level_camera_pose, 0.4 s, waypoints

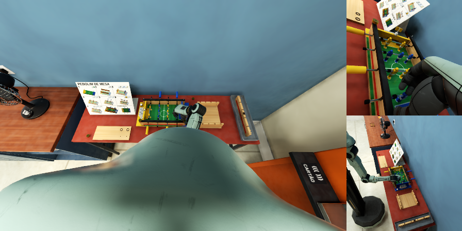R 51 834 425, 0 100 0, -75 0 66, 36, tips 19 30 148, 31 86 150, 8 85 150, -13 48 79. Base. Head 10 62. Camera 944, 0 88 47, 100 0 0
R513709356500600500425500566036t500500500i500500500m500500500r500500500 B500500500 E500500

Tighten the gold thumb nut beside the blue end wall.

R514709358500600500425500566045t496490500i499500500
